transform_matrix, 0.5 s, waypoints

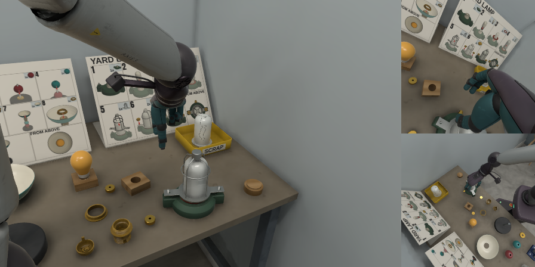R 499 78 194, 0 0 -100, 76 65 0, 50, tips 15 14 124, 24 79 125, 7 80 125, -10 40 66, -21 39 60. Camera 6 -278 558, 77 39 -50, 48 -87 6
matrix: -0.649 0.761 0.000 0.499 0.761 0.649 -0.004 0.078 -0.003 -0.003 -1.000 0.194; gripper: 0.050; thumb: 0.015 0.014 0.124; index: 0.024 0.079 0.125; middle: 0.007 0.080 0.125; ring: -0.010 0.040 0.066; little: -0.021 0.039 0.060

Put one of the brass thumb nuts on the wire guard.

matrix: -0.703 0.711 0.000 0.450 0.711 0.703 0.001 0.207 0.001 0.000 -1.000 0.111; ring: -0.010 0.040 0.065; little: -0.021 0.039 0.059
